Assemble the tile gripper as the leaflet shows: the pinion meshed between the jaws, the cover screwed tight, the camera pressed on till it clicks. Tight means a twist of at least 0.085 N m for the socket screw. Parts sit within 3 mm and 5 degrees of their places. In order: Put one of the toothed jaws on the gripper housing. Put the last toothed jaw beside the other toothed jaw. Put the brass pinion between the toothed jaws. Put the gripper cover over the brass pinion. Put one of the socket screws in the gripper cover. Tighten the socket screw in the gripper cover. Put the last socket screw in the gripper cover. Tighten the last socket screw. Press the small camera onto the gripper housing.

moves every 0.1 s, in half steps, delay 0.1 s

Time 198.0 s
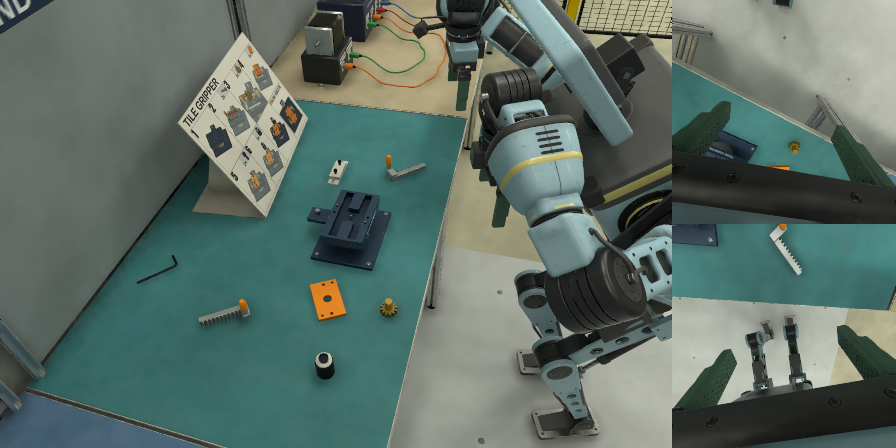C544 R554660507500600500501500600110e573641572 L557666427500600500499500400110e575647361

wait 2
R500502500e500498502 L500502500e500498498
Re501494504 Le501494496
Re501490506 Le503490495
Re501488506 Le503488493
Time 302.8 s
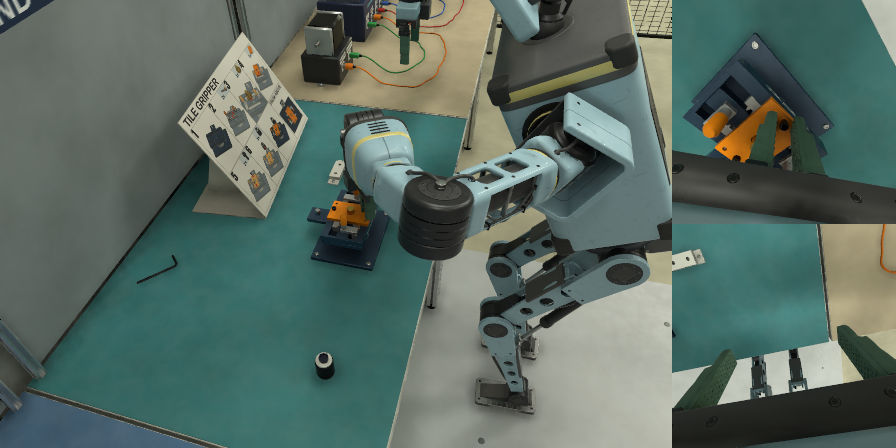C544 R534660558500600500530500595110e575625621 L503701459500600499559500419017e525634387

L500502500502390500500e502496500
L498500500502388500500e502494502
L500500500500396500500
L500500500500436500500
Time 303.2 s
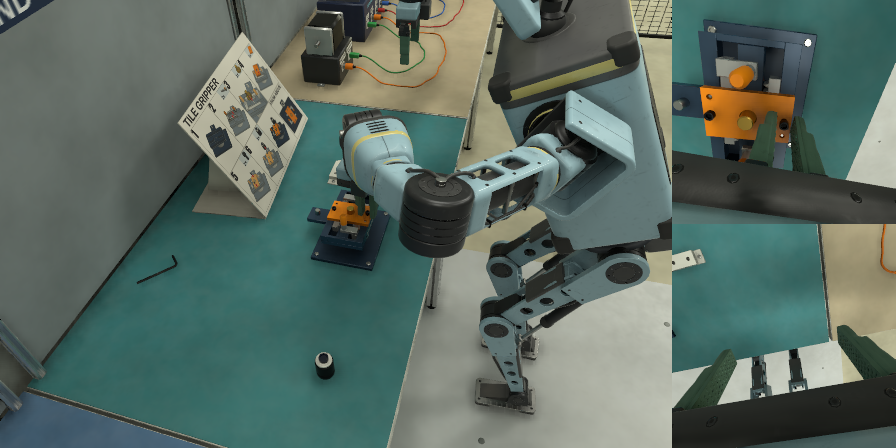C544 R534660558500600500530500595110e575625621 L503701459501600500599499488017e525633387

L500500500500478500500
hold
hold
L500498502500500502500
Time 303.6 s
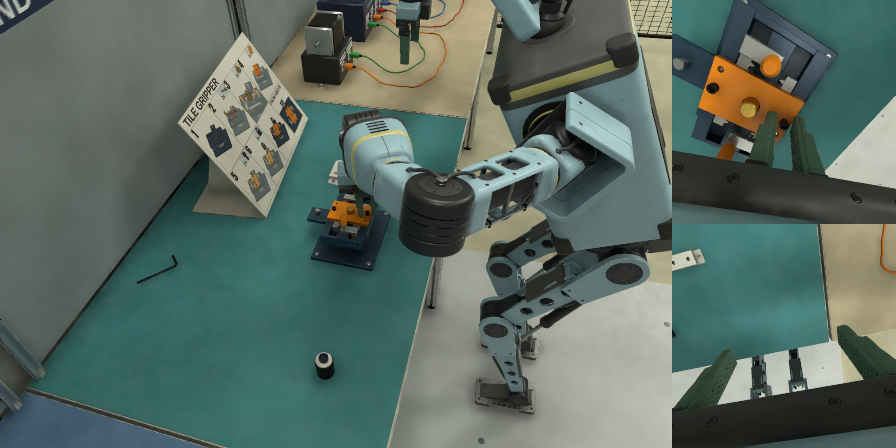C544 R534660558500600500530500595110e575625621 L502701459500600500600500498017e525633387

L500498502500500502483
hold
hold
hold
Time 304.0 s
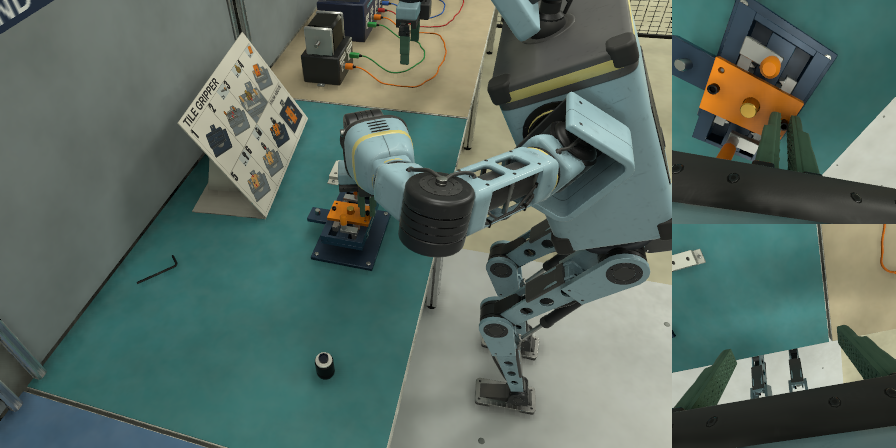C544 R534660558500600500530500595110e575625621 L502701460500600500600500498009e525633387

L502500500500508500500
L502500500500546500500
L500500500498588500500e498502500
L500500500498608500500e498500502
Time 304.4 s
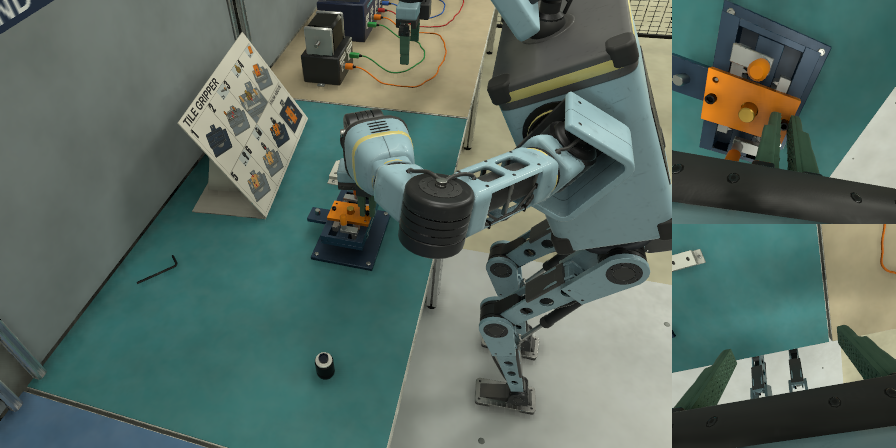C544 R534660558500600500530500595110e575625621 L503701460499600500593500465009e525633387

L500500500500610500500e500502500
L500500500500610500500e500506498
L500500500500612500500e498506502
L500500502500612500500e498506502
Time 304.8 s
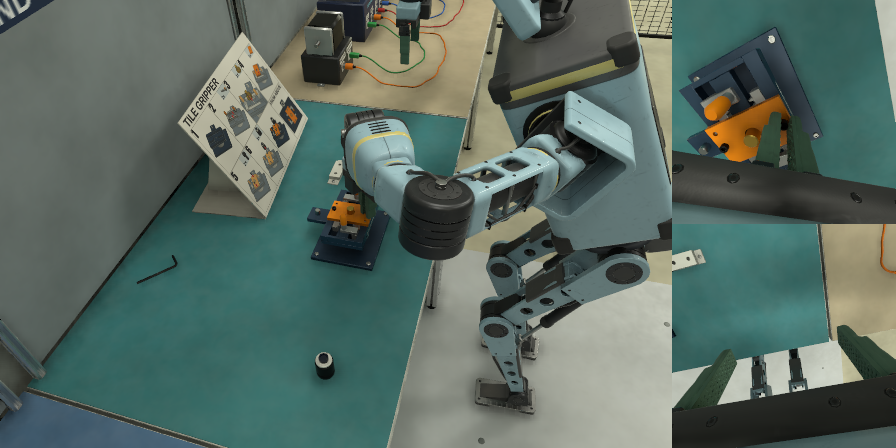C544 R534660558500600500530500595110e575625621 L503701459499600500537500407009e525634386

L498500502500610500500e498506500
L498500502500610500500e498504500
L498500502500610500500e498504500
L498500502500612500500e498506502
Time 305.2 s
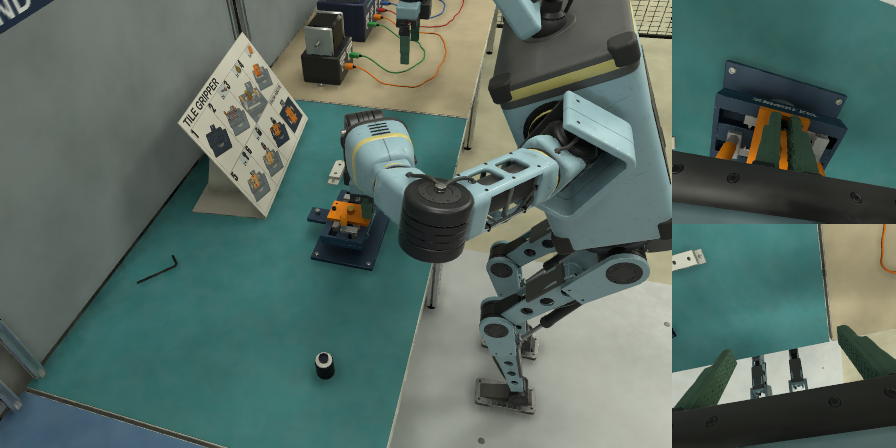C544 R534660558500600500530500595110e575625621 L503701459500600500447500415009e525635386

L499500504500612500500e498506500
L499500504500612500500e498506500
L499500504502610500500e500504500
L501500504502610500500e500506500
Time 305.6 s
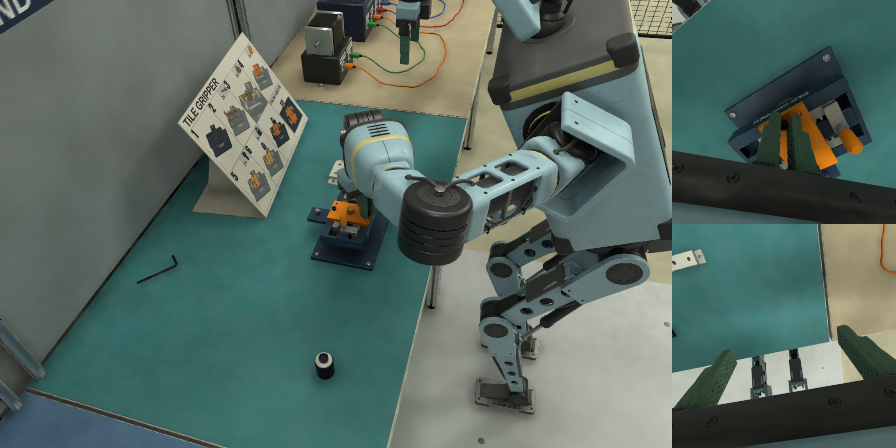C544 R534660558500600500530500595110e575626621 L503701459500600500404500472009e525636386

L501500504502612502500e502504498
L501500504500612500500e498504500
L501500506500612500500e498502500
L501500506500610500500e498504500
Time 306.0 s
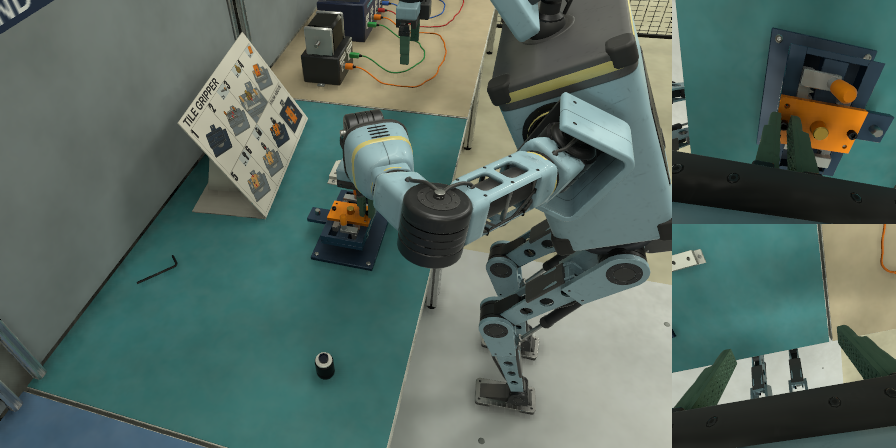C544 R534660558500600500530500595110e575625620 L502701459499600499421500561009e525637386

L501498504502610500500e500506498
L501498504502612500500e500504500
L503498503500612500500e500502500
L503498503500612500500e498508500
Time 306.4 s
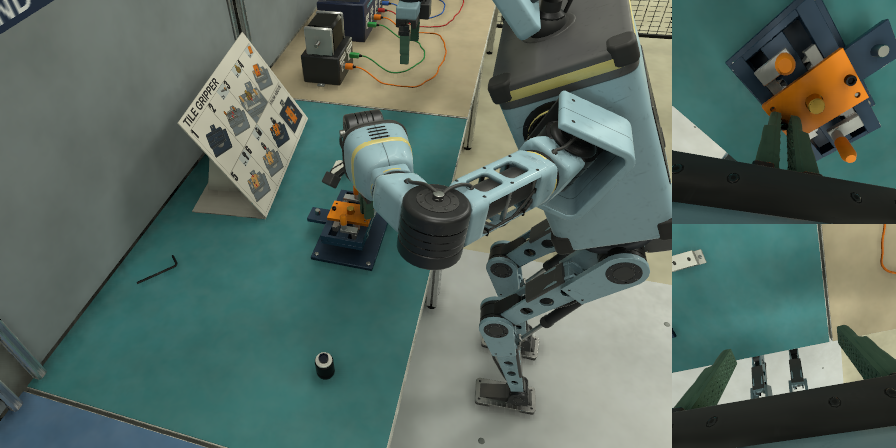C544 R534660558500600500530500595110e575626621 L502701459499600500492500600009e525638386

L503498503500612500500e500504498
L503498503500610498500
L502498502500610498500
L502498502500612500500e500504500
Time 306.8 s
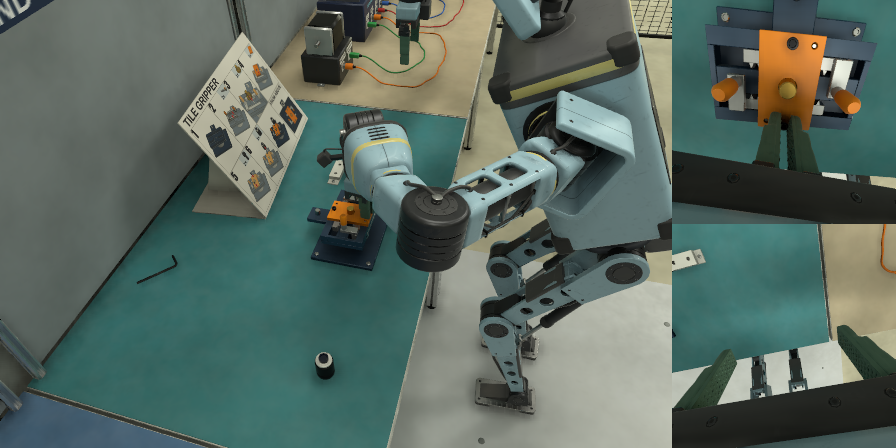C544 R534660558500600500530500595110e575625621 L502701459500600500568501573009e524640386

L502498502502604500500e502498500
L502498502500564500500
L502498502500524500514
L502498502500504500508
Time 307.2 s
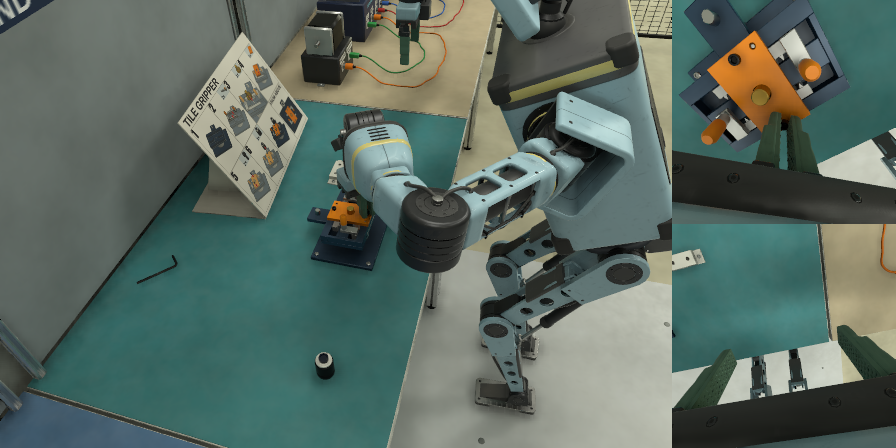C544 R534660558500600500530500595110e575625621 L502701460499600500591501541014e524640386

hold
hold
L498502500500492498500
L500502500500454498500
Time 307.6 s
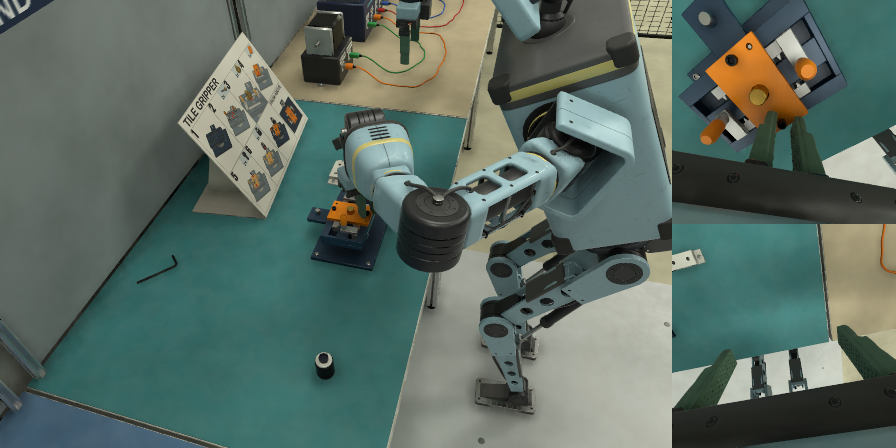C544 R534660558500600500530500595110e575625621 L503701460500600500588500547017e524639386

L500500500500412500500
L500498500500392502500e503494495
L500500500500390500500e502490500
L500500500502388500500e502492502
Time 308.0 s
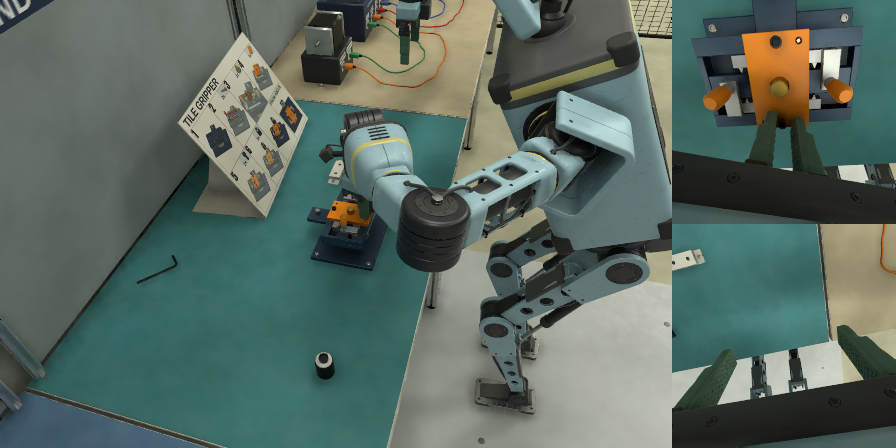C544 R534660558500600500530500595110e575625621 L503701460500600500538500592017e524639386

L502502498500388500500e502500498
L500498498500388500500e502496500
L500502500500390500500e500494500
L500502500500390500500e500498500
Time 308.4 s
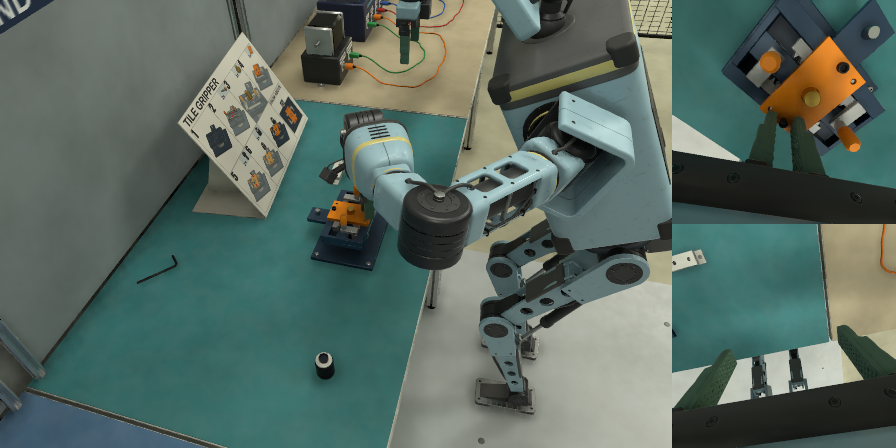C544 R534660558500600500530500595110e575625621 L503701459500600500457500590017e525638386

L498498500500388500500e500494502
L500502500500388500500e500498500
L500498500500388500500e500498500
L500500500502388500500e502494500
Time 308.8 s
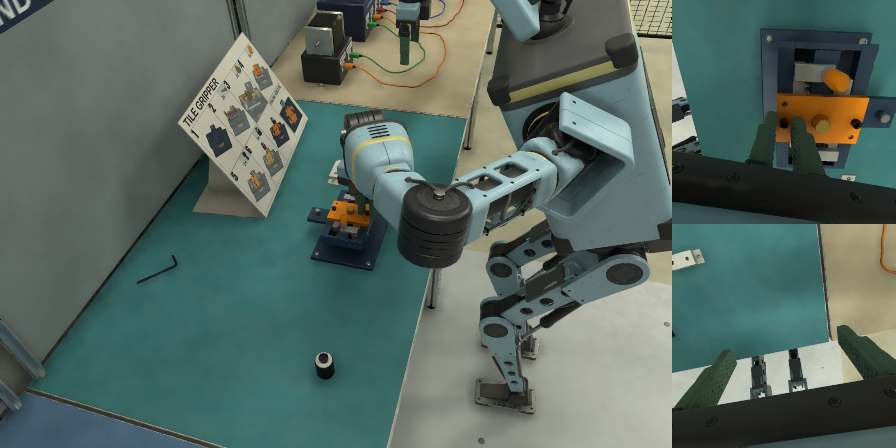C544 R534660558500600500530500595110e575625621 L503701459500600500402500518017e525637386

L500502500502388500500e502494500
L500500500500390500500e500496502
L500498500500390500500e499496504
L500500500500388500500e500496500
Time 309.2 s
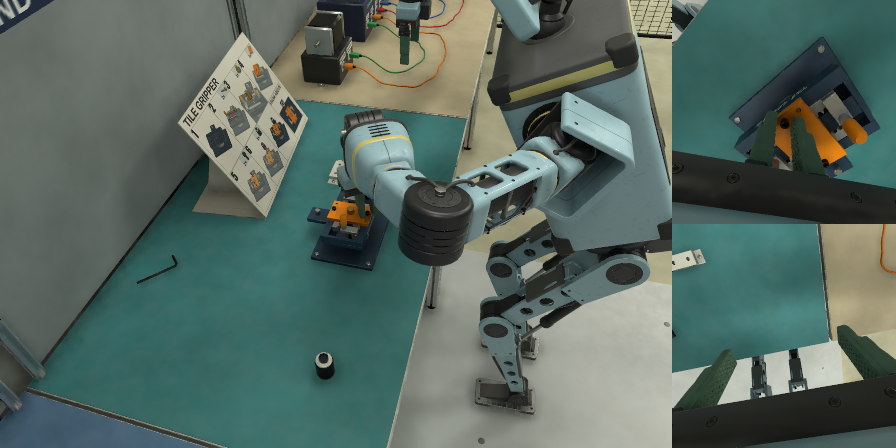C544 R534660558500600500530500595110e575626621 L503701460499600500420499440017e525636386

L498500500500388500500e500494500
L500502500500388498500e498496502
L500498500502390500500e502494500
L500498500500390500500e502494498
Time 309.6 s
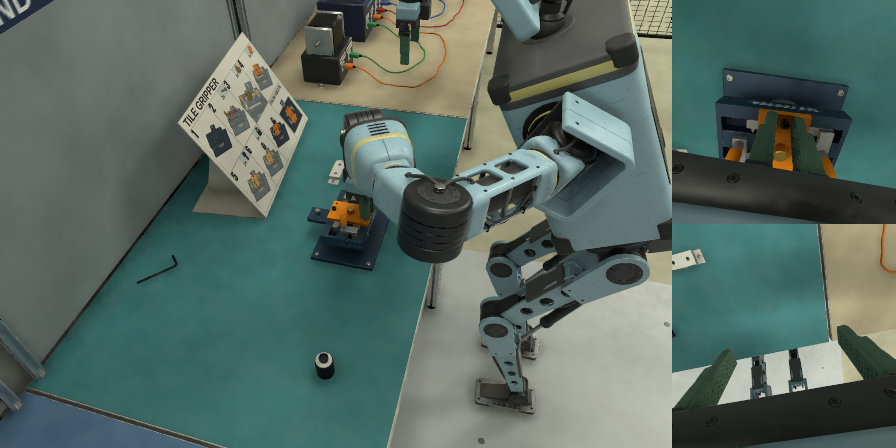C544 R534660558500600500530500595110e575625621 L503701460500600500481500402017e525635386

L500500500500388500500e500496502
L500502500500388500500e500496502
L500500500500390500500e502494500
L500498500500388500500e502492498
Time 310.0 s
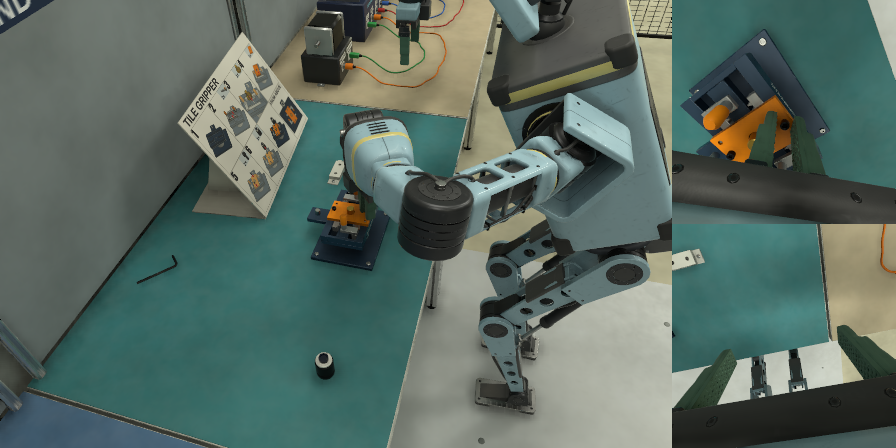C544 R534660558500600500530500595110e575626620 L502701460500600500560500420017e525634387

L500500500500388500500e500494500
L500500500500388502500e502494500
L502502500500396500500e502496500
L502500500502436500500
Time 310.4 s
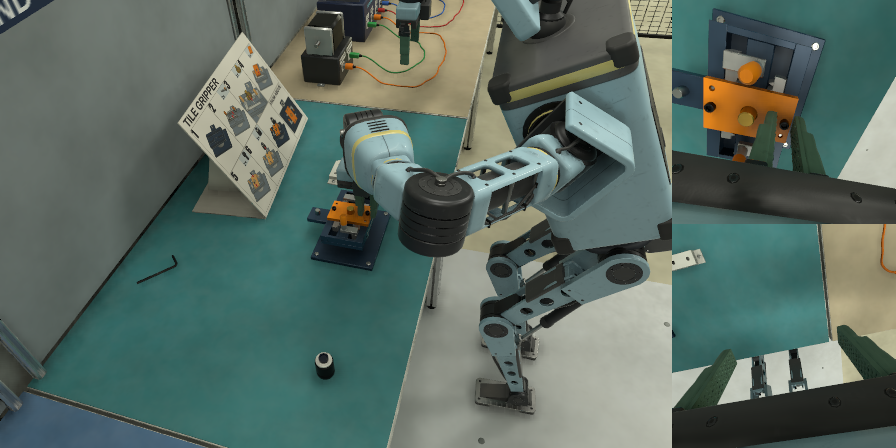C544 R534660558500600500530500595110e575626621 L503701459500600500599500489017e525633387

hold
L500500500500496500500
hold
hold
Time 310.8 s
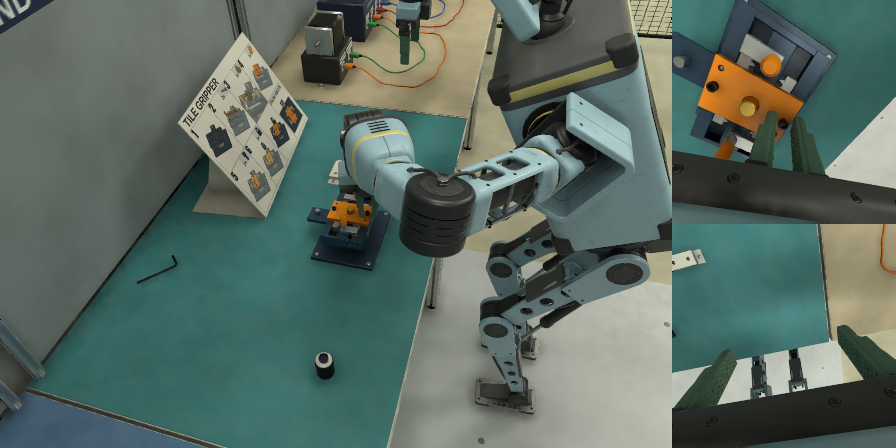C544 R534660558500600500530500595110e575625621 L503701459500600500600500500017e525633387

L500500500500502500483
hold
hold
hold
L500500500500508500500
